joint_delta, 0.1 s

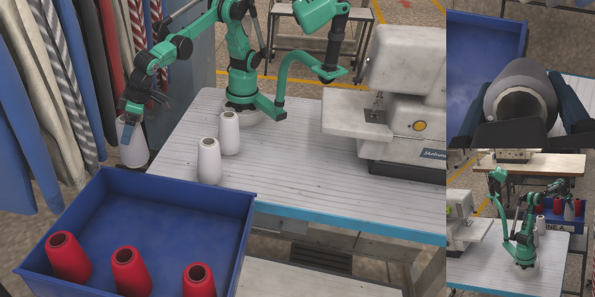R joints -27 31 100 -18 76 54, 420 152 176, 35 -16 -92, -42 -91 0, 54. Camera 537 800 610, -39 -68 -62, -86 51 -1

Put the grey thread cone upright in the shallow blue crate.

R503636421528467396490
